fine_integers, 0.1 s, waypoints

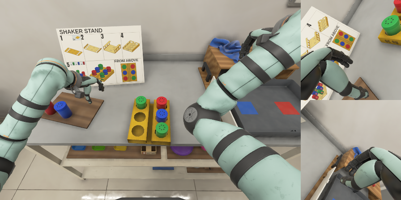R 514 -291 1133, 14 -1 -99, 99 -5 14, 12, tips 13 27 104, 17 52 106, 3 52 105. L 532 227 948, 1 -1 -100, -92 40 -1, 63, tips 13 -1 105, 17 -77 105, 4 -77 105. Base. Head 0 42. Camera 141 1 1368, 65 0 -76, 0 -100 0
51370,-29070,113315,22056,20871,1377,1238,1296,2684,10424,1739,5208,10558,319,5156,10524,53209,22738,94842,-17224,26237,-134,6311,1315,-123,10460,1734,-7696,10549,362,-7692,10542,0,0,0,-12,7332

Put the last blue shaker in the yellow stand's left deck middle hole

51339,-29128,113271,22007,20819,1387,1356,1361,2526,10388,1742,5212,10484,351,5308,10549,52284,31073,94681,-19937,24261,-55,6417,1321,-130,10462,1730,-7712,10547,367,-7769,10536,74,7,0,-110,7260
